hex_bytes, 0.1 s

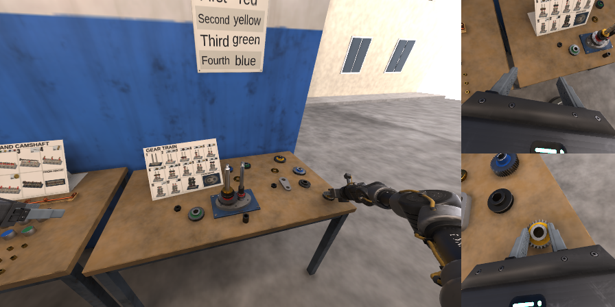R 571 638 650, -2 71 70, 100 0 2, 38. L -495 335 278, 14 77 63, 98 0 -21, 80. Base. Head -11 30. Camera 1451, 0 50 87, 100 0 0

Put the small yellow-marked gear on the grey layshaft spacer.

800800800800800800EAB80080080080080080045D800800800800800
